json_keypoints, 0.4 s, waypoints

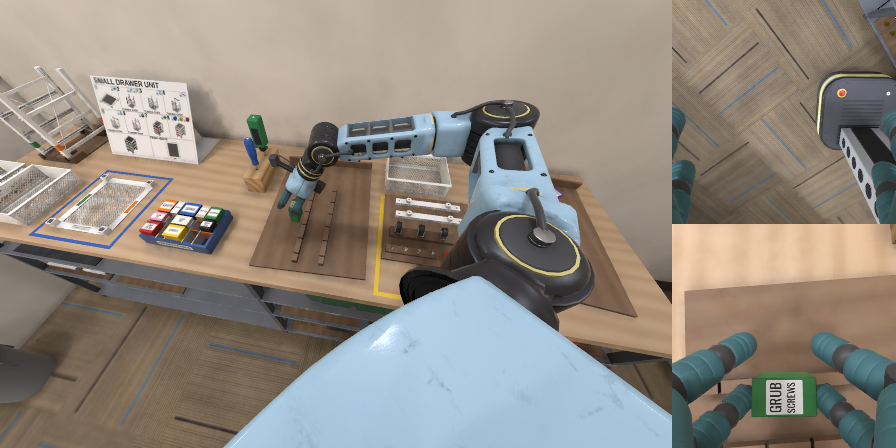R 512 -236 939, 39 30 -87, 60 -80 -1, 31, tips 19 -24 131, 19 24 131, -19 26 131, -19 -26 131. L 378 425 1142, 0 0 -100, 0 -100 0, 112, tips 19 66 131, 19 -66 131, -19 -66 131, -19 66 131. Base. Head -41 53. Camera 108 -50 1399, 45 -40 -80, -66 -75 0
{"right": {"points": [465.2, -271.2, 1043.6, 496.1, -215.2, 938.9, 526.9, -255.9, 938.7], "thumb": [18.8, -23.6, 131.2], "index": [18.6, 23.6, 131.0], "middle": [-18.6, 25.7, 131.4], "ring": [-18.6, -25.7, 131.5]}, "left": {"points": [377.9, 425.0, 1262.4, 377.6, 359.2, 1142.4, 377.7, 490.9, 1142.4], "thumb": [18.6, 66.1, 131.1], "index": [18.6, -66.1, 131.0], "middle": [-18.6, -66.1, 131.0], "ring": [-18.6, 66.1, 131.0]}, "base": [0.0, 0.0, 0.000], "head": [-0.724, 0.921]}

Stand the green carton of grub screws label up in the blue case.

{"right": {"points": [465.3, -269.8, 1044.0, 496.3, -213.8, 939.3, 527.1, -254.6, 939.1], "thumb": [18.8, -23.7, 131.2], "index": [18.6, 23.7, 130.8], "middle": [-18.6, 1.7, 123.4], "ring": [-18.6, -2.2, 123.9]}, "left": {"points": [378.3, 426.8, 1261.7, 378.0, 360.9, 1141.8, 378.1, 492.6, 1141.7]}, "base": [87.0, 73.5, 0.006], "head": [-0.721, 0.920]}
